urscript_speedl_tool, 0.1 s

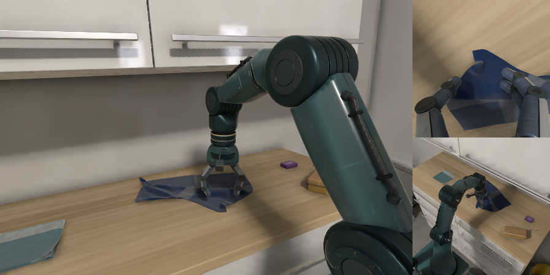R 26 273 538, -5 100 6, -99 -5 12, 56, tips 0 -36 123, 10 35 124, -10 34 124. Camera 317, -1 24 97, 100 5 0

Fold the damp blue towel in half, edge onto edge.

speedl(in_tool([0.046, 0.016, 0.015, 0.06, 0.14, -1.17]), a=5)
rq_move(115)
set_thumb([0.000, 0.000, 0.000])
set_index([0.000, 0.000, 0.000])
set_middle([0.000, 0.000, 0.000])
